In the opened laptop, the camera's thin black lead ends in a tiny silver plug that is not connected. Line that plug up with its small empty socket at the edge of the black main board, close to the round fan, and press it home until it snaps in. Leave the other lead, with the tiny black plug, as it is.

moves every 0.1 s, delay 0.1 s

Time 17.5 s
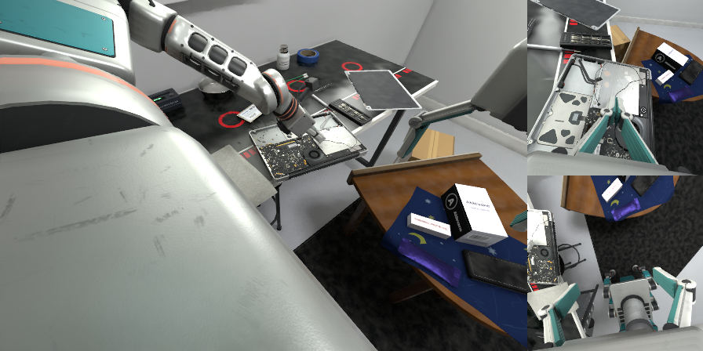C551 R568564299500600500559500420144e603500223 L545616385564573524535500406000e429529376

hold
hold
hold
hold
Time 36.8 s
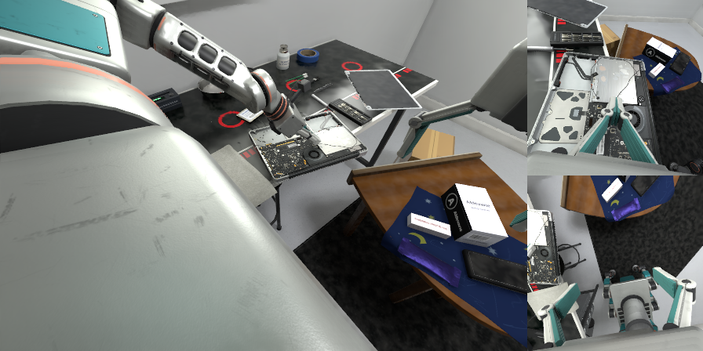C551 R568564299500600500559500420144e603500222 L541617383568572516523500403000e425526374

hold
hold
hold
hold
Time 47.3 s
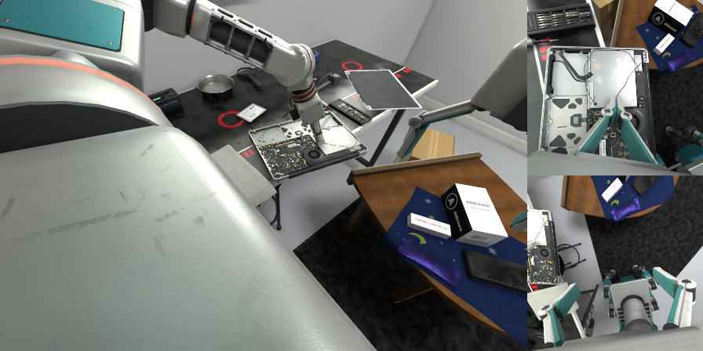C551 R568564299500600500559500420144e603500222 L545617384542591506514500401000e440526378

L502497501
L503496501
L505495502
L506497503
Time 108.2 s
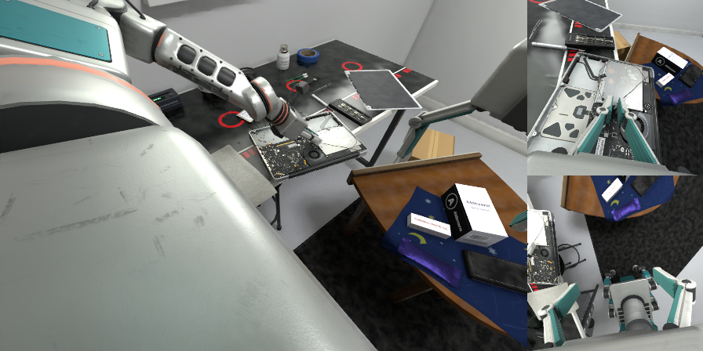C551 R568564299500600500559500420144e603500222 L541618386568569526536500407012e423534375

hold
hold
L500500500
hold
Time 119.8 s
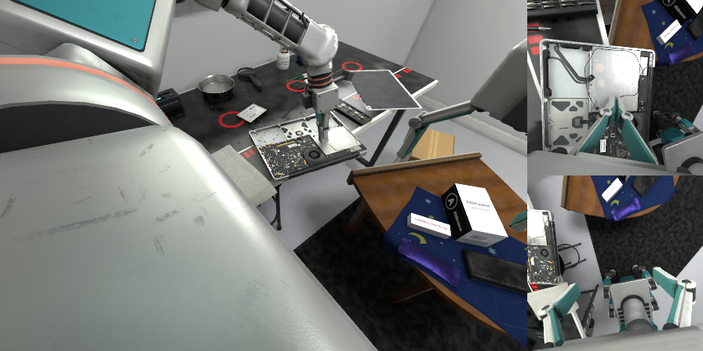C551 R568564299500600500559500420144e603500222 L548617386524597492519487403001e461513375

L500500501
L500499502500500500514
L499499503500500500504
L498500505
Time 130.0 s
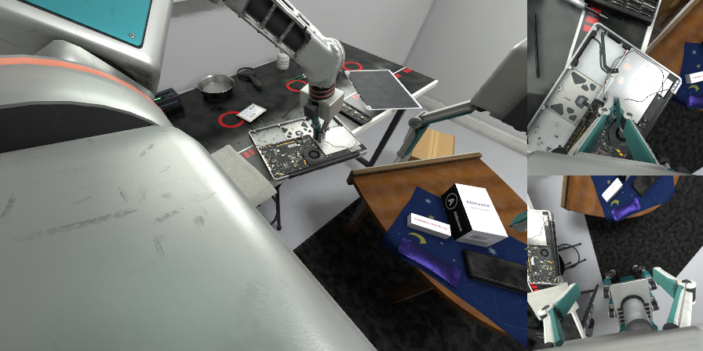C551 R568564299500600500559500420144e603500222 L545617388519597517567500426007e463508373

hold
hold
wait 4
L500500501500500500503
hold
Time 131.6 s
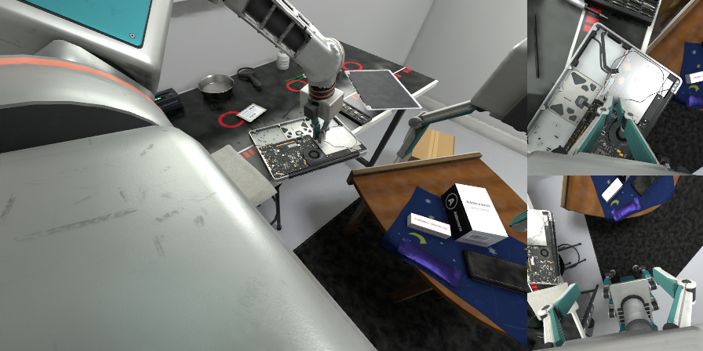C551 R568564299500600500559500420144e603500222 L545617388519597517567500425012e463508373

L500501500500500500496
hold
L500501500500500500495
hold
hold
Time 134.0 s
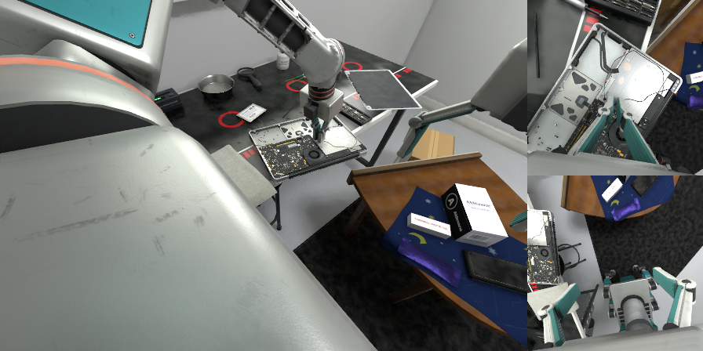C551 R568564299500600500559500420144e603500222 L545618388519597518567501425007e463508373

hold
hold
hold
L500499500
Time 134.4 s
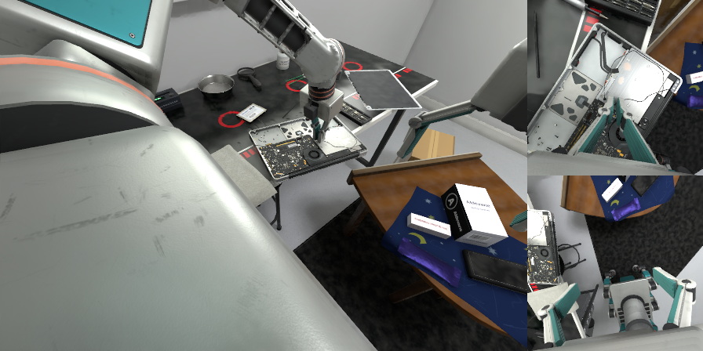C551 R568564299500600500559500420144e603500222 L545618388519597518567501425007e463508373

hold
L500498499499503501500
L501499499498507502500
L502499499497512504500
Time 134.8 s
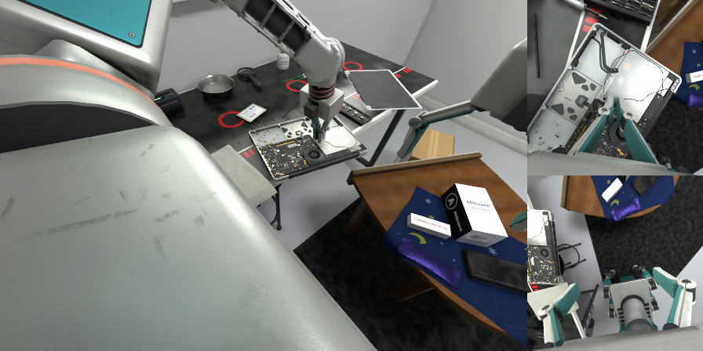C551 R568564299500600500559500420144e603500222 L545617388519597517565501424007e463507373

L502500498496517506500
L503500497495520508500
L503500497495521508500
L503500497496518506500
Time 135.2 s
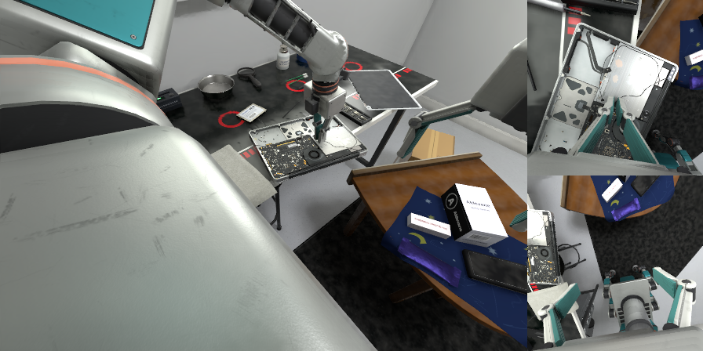C551 R568564299500600500559500420144e603500222 L546617387514599509549501413007e464510374

L502500498497513505500
L501500499
hold
L500500500500501500500
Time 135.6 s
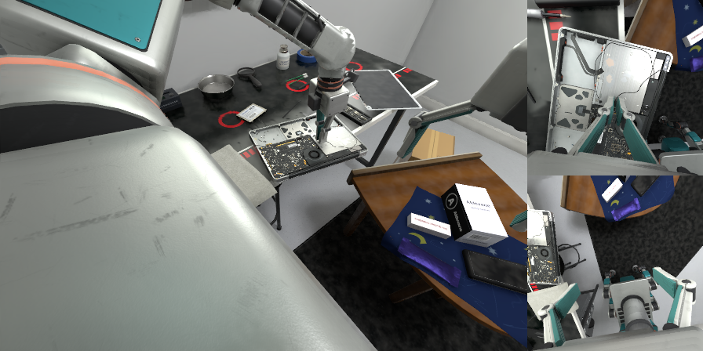C551 R568564299500600500559500420144e603500222 L547617387509599504536501407007e466512374

L500500500
hold
hold
hold
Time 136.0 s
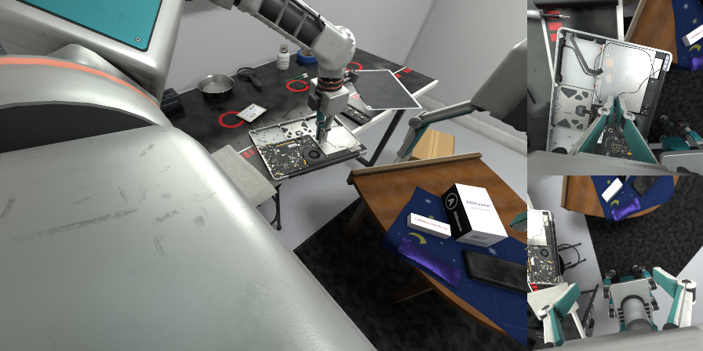C551 R568564299500600500559500420144e603500222 L547617387510599504535501406007e467512374

L499500499
L498500498
L496500497e495501501
L494500495e493500501
L493501494e493500501
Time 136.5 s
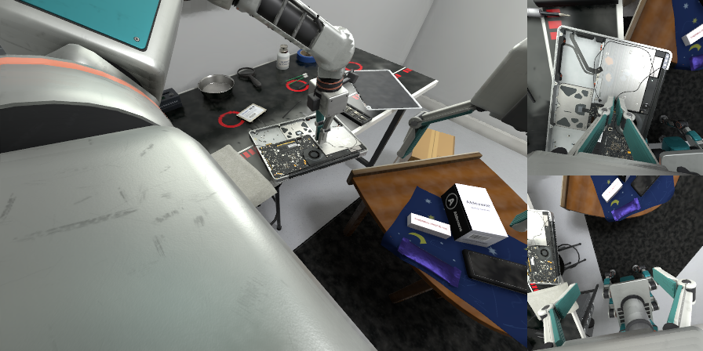C551 R568564299500600500559500420144e603500222 L546617386510599504536501407007e466512374

L493501494e493500501
L494502495
L495501496500501501500
L497501498
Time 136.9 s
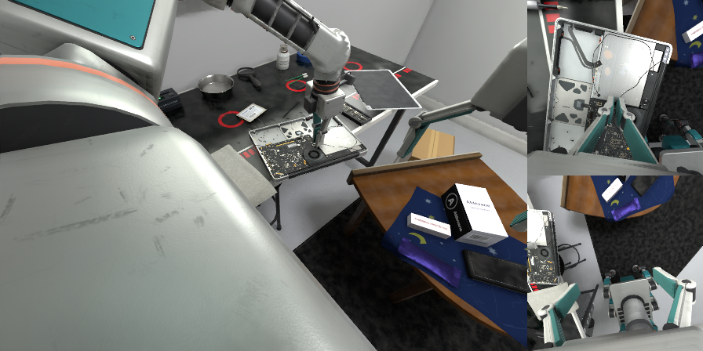C551 R568564299500600500559500420144e603500222 L543617384510599504535501407007e463512375

hold
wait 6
L500501500
hold
hold
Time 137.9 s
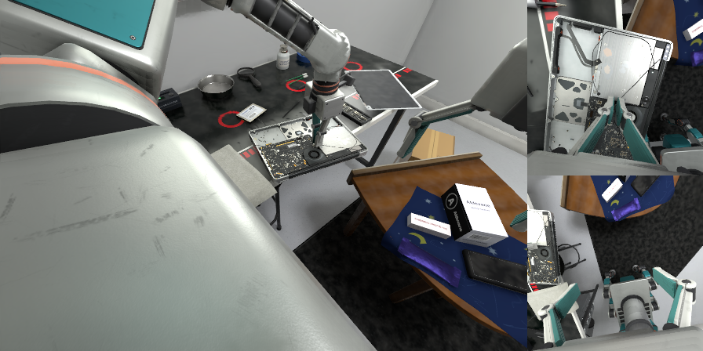C551 R568564299500600500559500420144e603500222 L543618383509600504535501406007e463512375

hold
L500501500
hold
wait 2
L500500500
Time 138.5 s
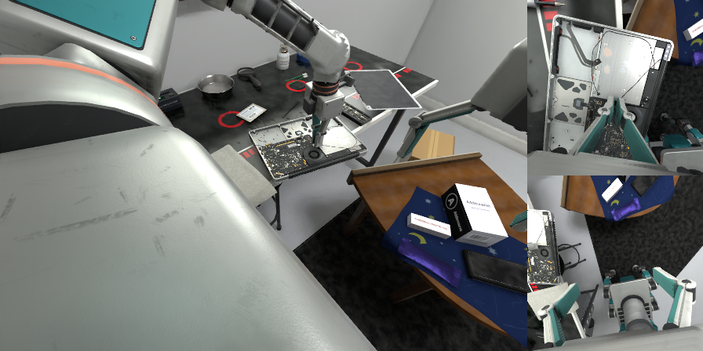C551 R568564299500600500559500420144e603500222 L543618383509600504535501406007e463512375

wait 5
L500501500
hold
hold
hold
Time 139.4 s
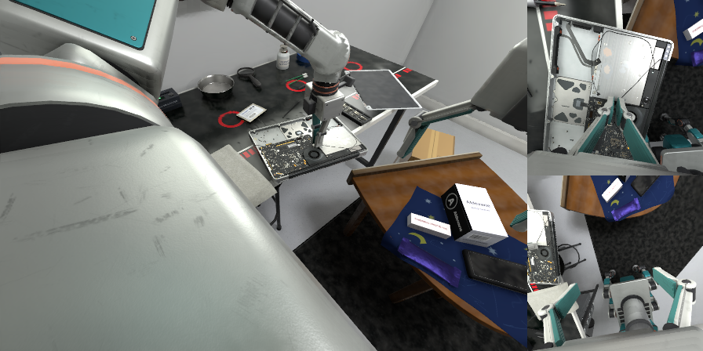C551 R568564299500600500559500420144e603500222 L543618383509600504535501406007e463512375

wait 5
L500501500500500500504
hold
hold
hold
L500500500
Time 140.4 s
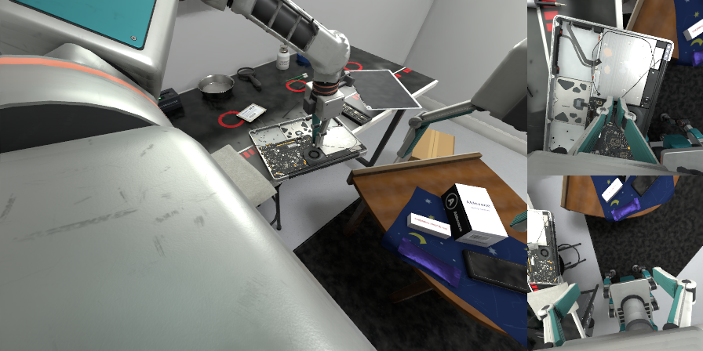C551 R568564299500600500559500420144e603500222 L543618384509600504535501406010e463512375

L500498500
L499496500501500496500
L499495500503499490500
L498495500505499484489
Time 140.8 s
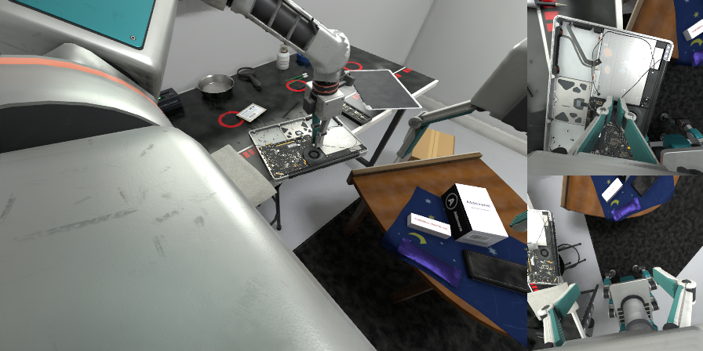C551 R568564299500600500559500420144e603500222 L543618384510599505535501406011e463512375

L497498499507499482500
L498500498506500484500
L499501498
L500502499
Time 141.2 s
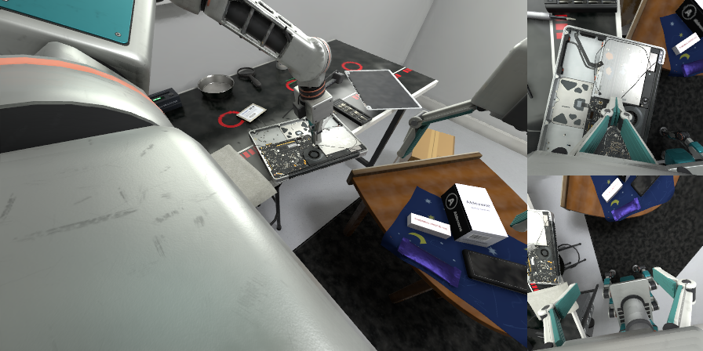C551 R568564299500600500559500420144e603500222 L542617383528595511536501407000e450514376

L500503499
L500504500
L500504500
L500504500
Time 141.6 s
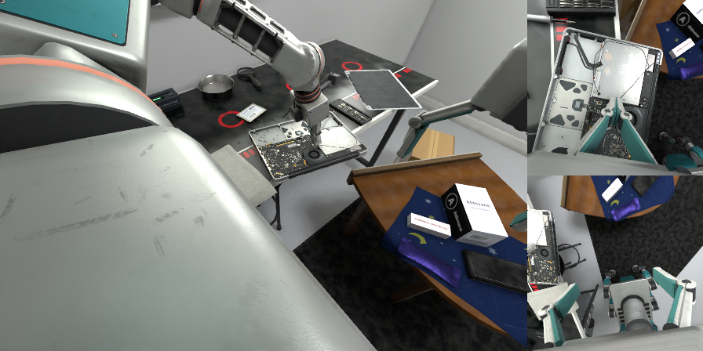C551 R568564299500600500559500420144e603500222 L542617383532594512536500407000e448515376

L500504500
L500504500
hold
hold
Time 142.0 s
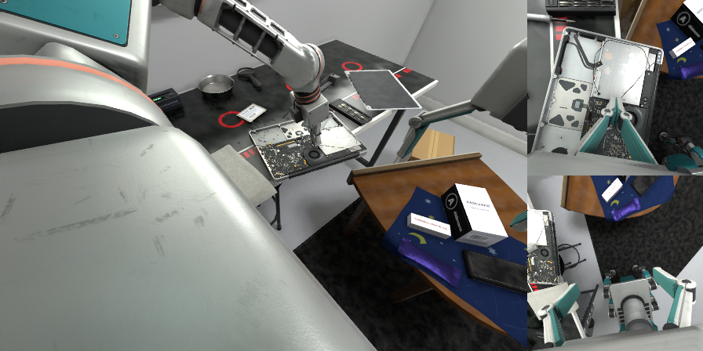C551 R568564299500600500559500420144e603500223 L542618383532594512536500407000e448515376

hold
hold
hold
hold
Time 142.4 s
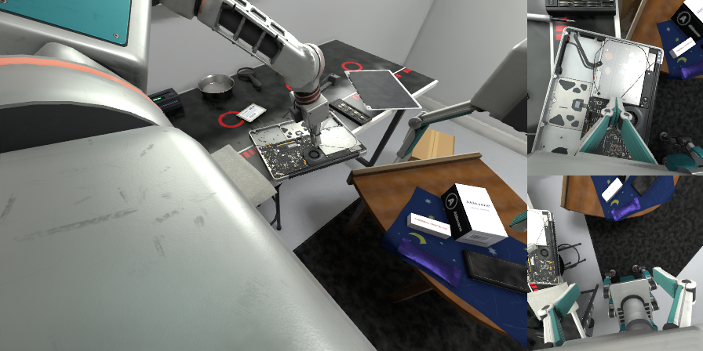C551 R568564299500600500559500420144e603500223 L542618383531594512536501407000e448515376

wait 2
L501501500
L500496500
L499488500
L496479499500500499540
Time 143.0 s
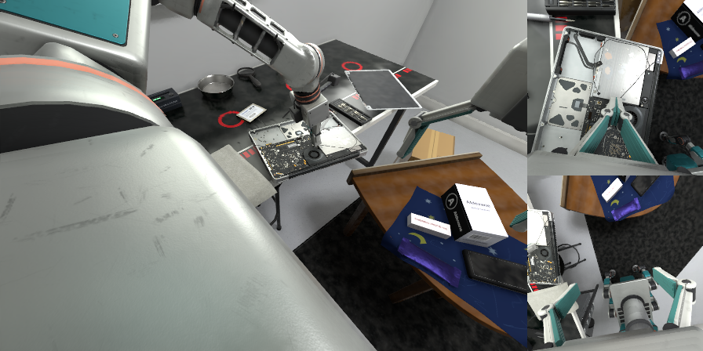C551 R568564299500600500559500420144e603500222 L542617383531594512536500407000e448515376

L492470496e478494496
L488466495
L486465494
L485466494
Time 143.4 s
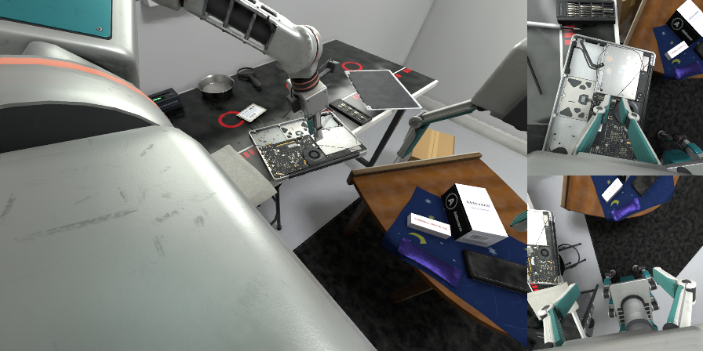C551 R568564299500600500559500420144e603500222 L539607382533594512536500407035e442513375

L486469494
L488474495
L491481496
L494487497
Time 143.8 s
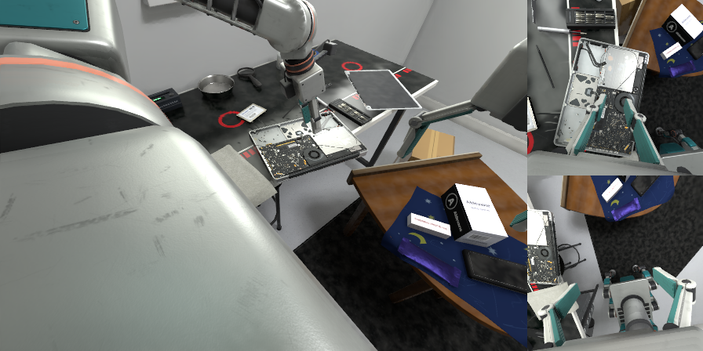C551 R568564299500600500559500420144e603500222 L534597380533594512536500407040e433511373

L496493499
hold
hold
hold
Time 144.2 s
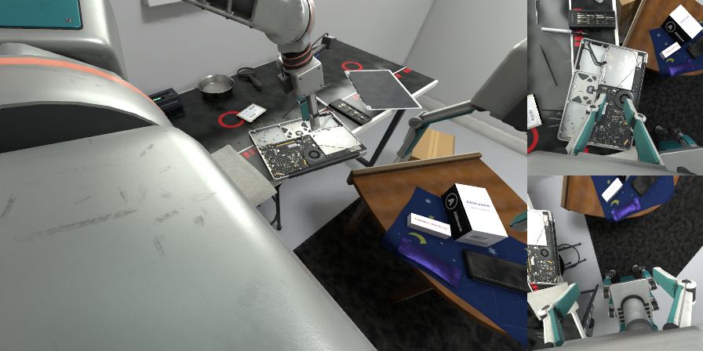C551 R568564299500600500559500420144e603500222 L533595380532594512536500407040e431510372

hold
hold
hold
hold
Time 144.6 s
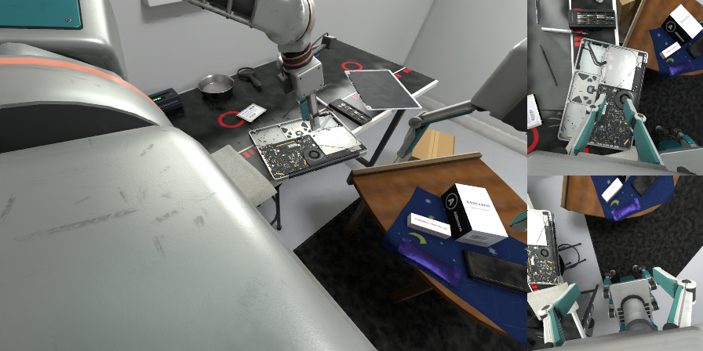C551 R568564299500600500559500420144e603500222 L533594380532594512536500407040e431510372

hold
hold
hold
hold
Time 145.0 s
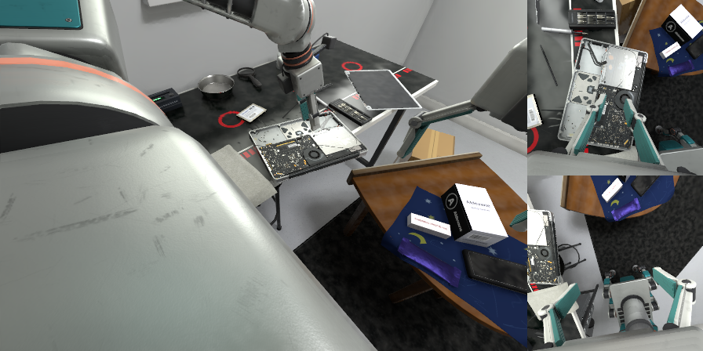C551 R568564299500600500559500420144e603500222 L533595380532594512536500407040e431510372

done
